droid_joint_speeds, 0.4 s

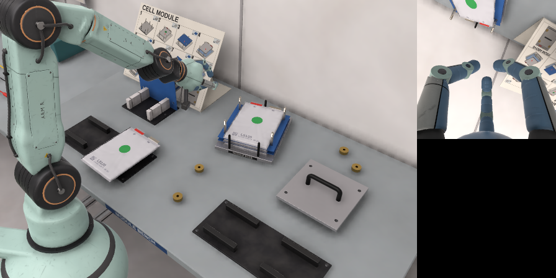R joints 38 0 128 -35 -10 -49, 424 -317 246, 66 -45 -60, 59 80 5, 24, tips 0 -20 146, 18 10 147, -17 10 146. Torso joints 255. Base. Camera -670 -507 991, 74 13 -66, 16 -99 -2

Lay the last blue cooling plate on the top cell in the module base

[-0.62, 0.07, -0.49, 0.04, 1.02, -1.24, 0.83, 0.000, 0.000, 0.000, 0.000, 0.000, 0.000, 0.000, 0.000, 0.000, 0.000, 0.000, 0.000, 0.000]
